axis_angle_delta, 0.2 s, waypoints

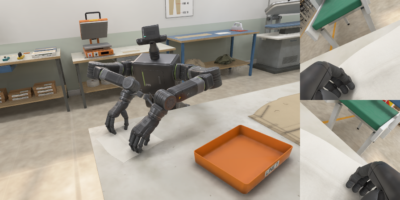R 613 36 866, 9 10 -99, 87 -48 4, 46, tips 16 16 124, 21 77 125, 4 78 125, -12 78 121, -28 80 109. L 695 188 866, -2 -12 -99, -88 48 -4, 39, tips 15 -20 124, 21 -74 125, 4 -74 125, -13 -75 121, -28 -77 109. Camera 1380 584 1407, -83 -40 -39, -42 91 -6

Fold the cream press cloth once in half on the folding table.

right position: 0.1 0.0 -0.7; rotation: -0.75 0.66 0.01 0.3; gripper: 4.7; thumb: -0.1 -0.1 0.0; index: 0.0 0.0 0.0; middle: 0.0 0.0 0.0; ring: -0.1 -0.1 0.1; little: 0.0 0.0 0.0
left position: 0.0 0.0 -0.7; rotation: 0.16 0.98 -0.07 0.2; gripper: 4.0; thumb: 0.1 0.1 0.0; index: 0.0 -0.1 0.0; middle: -0.1 0.0 0.0; ring: 0.0 0.0 0.0; little: 0.0 0.0 0.0
